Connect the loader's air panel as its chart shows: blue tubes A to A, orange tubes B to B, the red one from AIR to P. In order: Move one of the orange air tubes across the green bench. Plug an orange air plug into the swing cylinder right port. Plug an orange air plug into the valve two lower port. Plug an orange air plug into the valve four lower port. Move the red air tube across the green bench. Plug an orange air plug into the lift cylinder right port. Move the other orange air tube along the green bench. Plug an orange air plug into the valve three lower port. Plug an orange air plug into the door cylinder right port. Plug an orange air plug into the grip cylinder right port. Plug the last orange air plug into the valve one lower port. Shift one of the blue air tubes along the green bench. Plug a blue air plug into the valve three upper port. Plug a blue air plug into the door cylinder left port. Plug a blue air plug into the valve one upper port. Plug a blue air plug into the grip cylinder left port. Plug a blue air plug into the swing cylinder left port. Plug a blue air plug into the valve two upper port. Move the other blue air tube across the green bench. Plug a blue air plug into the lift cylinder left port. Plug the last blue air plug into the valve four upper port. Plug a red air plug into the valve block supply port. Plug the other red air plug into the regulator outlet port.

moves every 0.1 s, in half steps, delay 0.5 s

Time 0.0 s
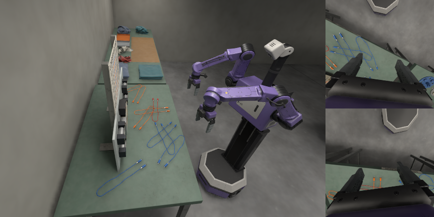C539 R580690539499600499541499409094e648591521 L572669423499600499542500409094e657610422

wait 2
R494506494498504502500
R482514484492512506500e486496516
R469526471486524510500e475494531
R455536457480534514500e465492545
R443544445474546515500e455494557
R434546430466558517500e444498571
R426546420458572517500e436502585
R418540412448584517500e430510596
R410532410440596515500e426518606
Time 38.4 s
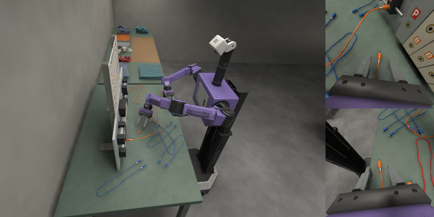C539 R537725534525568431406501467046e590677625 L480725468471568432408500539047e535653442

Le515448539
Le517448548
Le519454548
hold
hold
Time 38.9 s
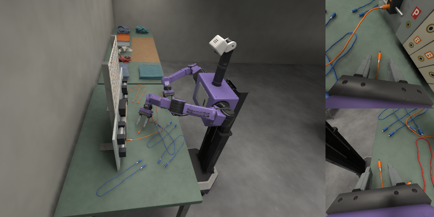C539 R537725534525568431406501467046e590677625 L480725468471568432408500540047e536650443

hold
hold
L496510489500500500482
L490520476e490520476
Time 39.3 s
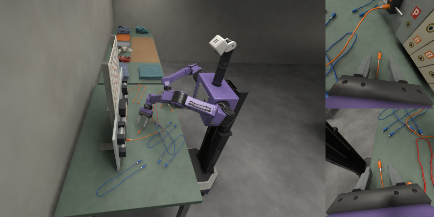C539 R537725534525567431406501467046e590676625 L480725469471568432408500540047e539643451

L486532467e487530471
L484538464e489530471
L487538471e493526484
L493532482e494524491
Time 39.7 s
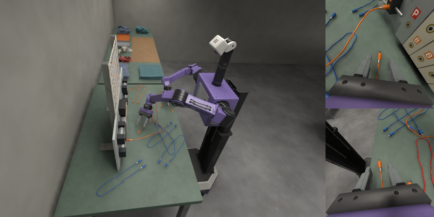C539 R537725534525567431406501467046e590677625 L480725468471568432408500540030e539642451

L500522492e497516495
L500510498500500500472e499508496
Le500502500
L500502500
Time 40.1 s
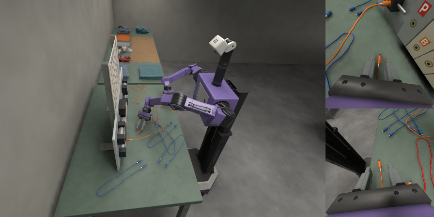C539 R537725534525568431406501467046e591677625 L477731463471568432408500539029e537647447

hold
hold
hold
L500498500
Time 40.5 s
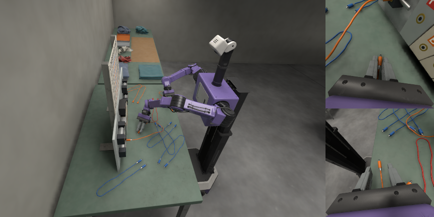C539 R537725534525567430406501467046e590676625 L477733462471568432408500539011e536649446

L500484500
L500466500
L497444504502508500500
L496430509500518500500
L495428517500538500500e511434463
L493434527500556500500e514434450
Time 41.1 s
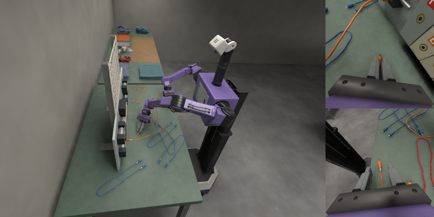C539 R537725534525567431406501467046e590676625 L477733462471568432408500539011e536649446

L491444535500574500500e515440434
L490450541500584500500e516446426
L492454545500588500500e517456418
L491460547500588500500e516468414
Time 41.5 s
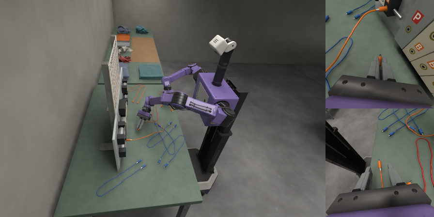C539 R537725534525567430406501467046e590676625 L477723463465568436412500548011e538640444

L484472542500580500500e514488417
L475488536500570500500e507504428
L459510525500554500500e497526449
L450528515502538500500
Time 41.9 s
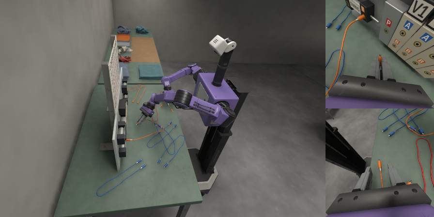C539 R537725534525567430406501467046e590677625 L475714469441568457441500581011e540631432

L448538506
L455538500
L470526498
hold
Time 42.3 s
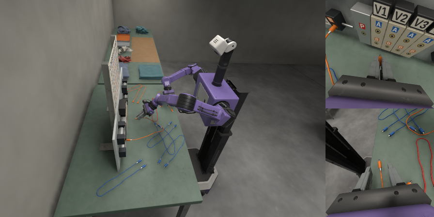C539 R537725534525567430406501467046e590677625 L472711474429568481475501597011e542629422

hold
hold
L500502498
hold
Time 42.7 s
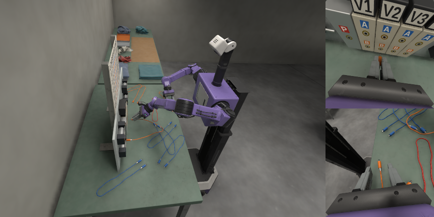C539 R537725534525567431406501467046e590677625 L464717475427568491487500599011e539636420

hold
L493500497
L485500495
L481500494
L478500496
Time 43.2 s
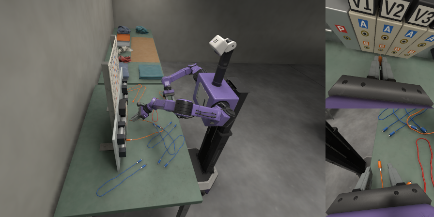C539 R537725534525567431406501467046e590677625 L463717475427568491487500599011e539636420

L478498496
L476498498
L476498498
L472500495
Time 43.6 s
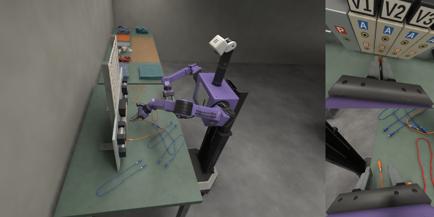C539 R537725534525567431406501467046e590677625 L461717474427568491487500599011e539637420

L475500493
L479500494
L494500497499500504500e499506494
L505500497
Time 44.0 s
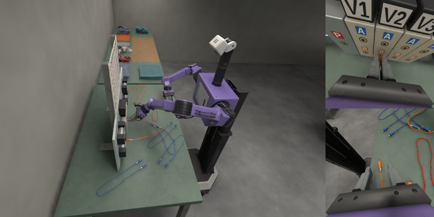C539 R538725534525568431406501467046e590677625 L458717474428569491487500599011e538638421

L507500497
hold
hold
hold
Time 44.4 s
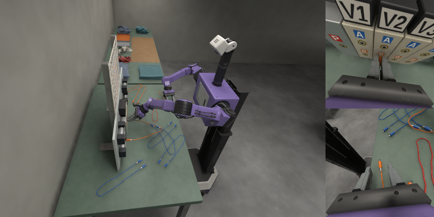C539 R538725534525567430406500467046e591677625 L457717474428569491487500599011e538638421

hold
R506508489500500502483 L506498499498500498518
R512518478 L508496500
R516528466 L516484501
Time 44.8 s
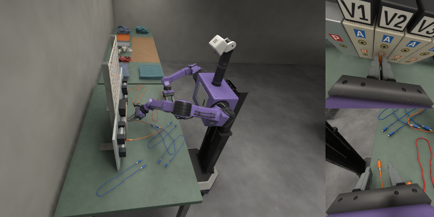C539 R537725534525567430406501467046e590677625 L457717474427568491488499599011e538638420

R515534464500502500500 L524472504
R509536471 L538460505
R508532481 L548452507
R506522491 L553454502500506500500e522462472
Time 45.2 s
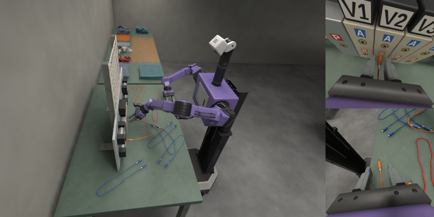C539 R538726533525567430406500467029e590676625 L458717474427568491488500599029e538638420

R503512496500500500472 L547460499500512500500
L536470493500518500500
L524480492500522500500
L507502497500522500500
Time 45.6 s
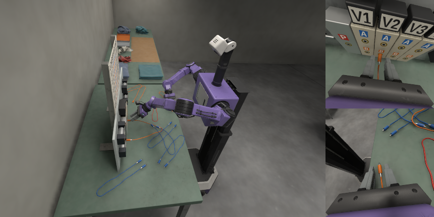C539 R540732528524567430405501467029e585674626 L463712474427568491488500599029e541633419

R500498498 L490522508500522500500
R500482500 L474544518500524502500
R498462500500502500500 L465556522502526502500e480550498
R489444496500510500500 L468554520502530502500e483550493
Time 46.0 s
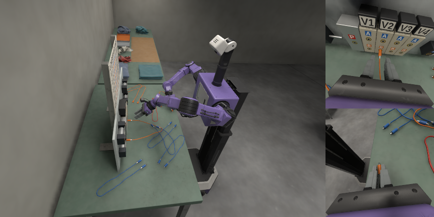C539 R540733528524567430405500467011e584673626 L470706474427568497496500600029e544628412

R478436490500518500500 L475544514502532502500e491542484
R467444482500524500500 L483530503502542502500e502528470
R459454480500528500500 L491520494502554502500e512514457
R450462483502526500500 L506496481500564500500e528482448
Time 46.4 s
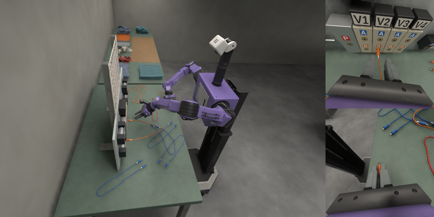C539 R540731528524567430405500468011e585673626 L466711475427567507510500600029e543632411

R445462488504522501500 L522470468500570500500e544438459
R449466492506520501500 L545438456500570500500
R449470499508520501500 L561414446500566500500
R444472504512530502500 L571394436500558500500
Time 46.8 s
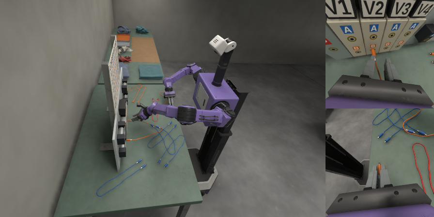C539 R535722526516568428402501479011e587675625 L463718477429567523531500595029e542638407

R435472508516540501500 L576386429500552498500e594364540
R426474513524556500500 L572394430498546498500
R422478516531566498500 L567410437499540496500
R423486518534574494500e448404486 L552434453499532496500e552452516
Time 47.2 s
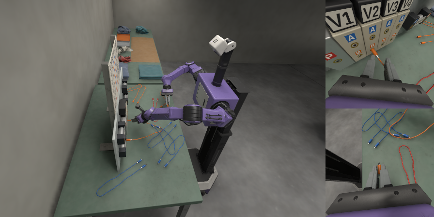C539 R526716524507570429400501491011e582670626 L468711471443567548565501576029e551624403

R427494521532578490500e436388474 L535454466499524496500e533468520
R430504517527582489500 L519474483498516498500e517482519
R433508510523584488500 L507486493
R430510493514582492500
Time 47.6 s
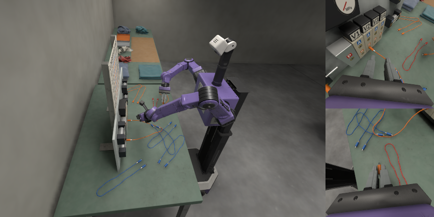C539 R515712527489579439402501519011e576661626 L479693460458567561583501555029e565605407

R428506472505578497500
R424502449497572507500
R421496432491564517500
R428492427488550520500
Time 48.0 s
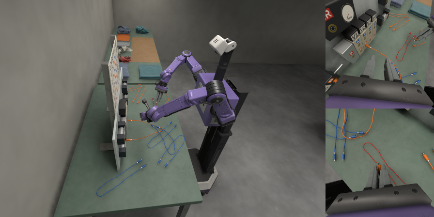C539 R503713531472588462420501560011e565643620 L483688456466568565589500546029e569601410

R438490429488536522500
R453490434487522524500
R463490438489514526500
R462488432488508530500
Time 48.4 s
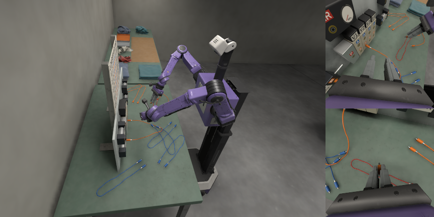C539 R492713527461589477448499585011e554632610 L483687456466568565589500546029e569601410

R459486425488506532500
R460488431489506528500
R462490444492508523500 L500500498
R456498461495516513500
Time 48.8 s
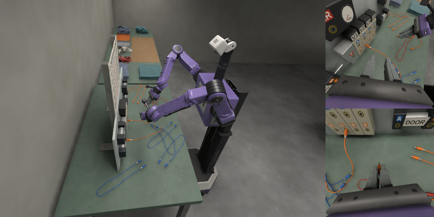C539 R481711515444581481467500594011e540628595 L483687456466568565589500546029e569601410

R446504474499524508500
R431522479500528502500
R422536479500526502500
R428542484
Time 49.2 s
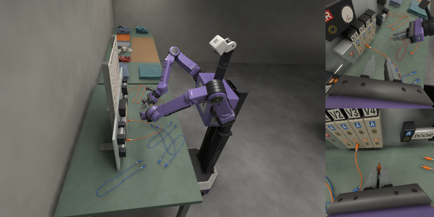C539 R475709504432570479471500596011e533630586 L483687456466568565589500546029e569601410

R443540489
R466526496
hold
R496504501500500500500
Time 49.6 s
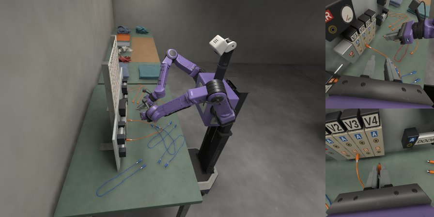C539 R464712500427568488484500599011e527632575 L483687456466568565589500546029e570601410

hold
hold
R490500500
R482500499
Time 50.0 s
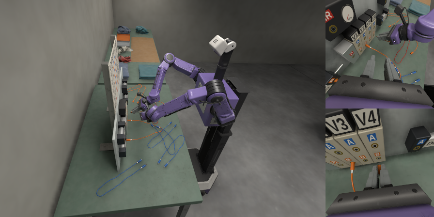C539 R457717499427567491488500599011e525637570 L483687456467568565589500546029e570601410

R478500498
R478502496
R478500496
R478500496
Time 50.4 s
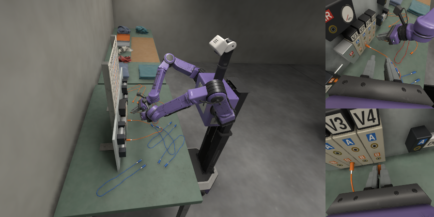C539 R457717499427567491488500599011e524637570 L483687456467568565589500546029e570601410

R476498498
R472498497
R474498499
R478498500
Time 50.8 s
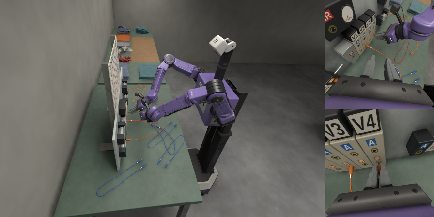C539 R453717499427567491488500599011e524638569 L483687456466568565589500546029e570601410

R494498501
R504498503
R506498503
hold
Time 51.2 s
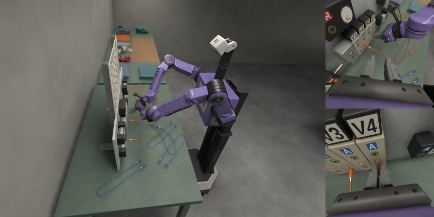C539 R451717498428568491488500599011e523639568 L484687456466568565589500546029e570601410

hold
hold
hold
hold
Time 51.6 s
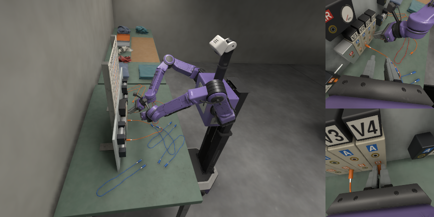C539 R451717498427568491488500599011e524639569 L483688455467568565589500546029e570601410

R506498503500502500518 L501506504502492502500
R507496503 L500514510507484503500
R518484503 L497530514514472511500
R526472503500500500500 L495542515522462514500
R540460503 L494550511520456514500
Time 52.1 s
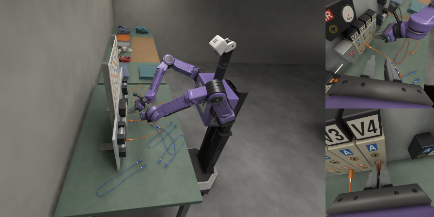C539 R451717498427567491487500599011e523639569 L483688455467568565589500546029e570601410

R552456506 L499550504514454511500
R561458509500494500500 L503544493504450503500
R564470516500486500500 L504538478497442495500
R559484521500480500500 L505530474488430486500
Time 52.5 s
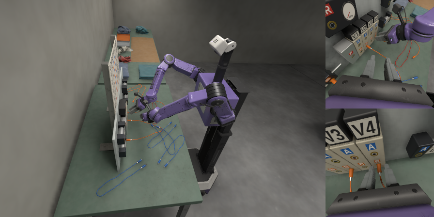C539 R453715499426567491488501599029e524637570 L482691458455562565582501557029e569605401

R550498526500476500500 L510528488486422477500
R533508529500472500500 L521526508484418466500
R520514532500470502500 L532528522485416459500
R520516532499468504500 L540528536490414453500
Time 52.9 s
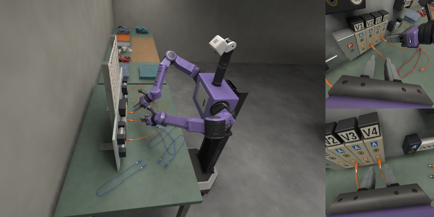C539 R462708500427567489485500599029e528632575 L483700459438558553564499576029e570636375

R531516532498464502518 L548530548495414450500e415436639
R552518536498454502500 L552528559501418453500e427450641
R576518541500444500500 L556526568504422456500e441464631
R605520546502430498500 L553524565507434463500
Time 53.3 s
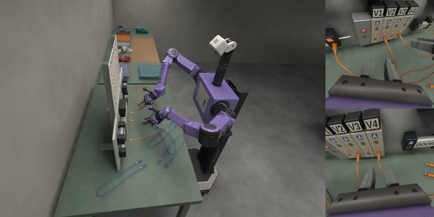C539 R469709504429567478471500596029e532632586 L487705458433572519525498597029e561637381

R627520548503422496500e601476582 L547518562508446471500
R635518548501420496500 L543516561509454475500
R632512547501426496500 L543514565510460479500
R610508545500440498500 L536514556509464483500
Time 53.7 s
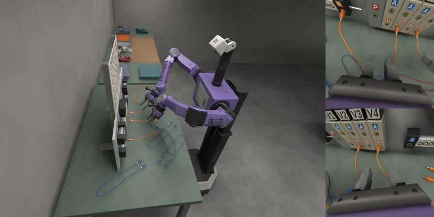C539 R476712509435566461449500586047e540636600 L495709467453588491478498598029e549628402

R587506545500452498500 L530518546508468487500
R573508542500462498500 L524530533508466489500
R566512541500464498500 L523542527508464491500
R564522540500464498500 L519552520507470493500e483528525
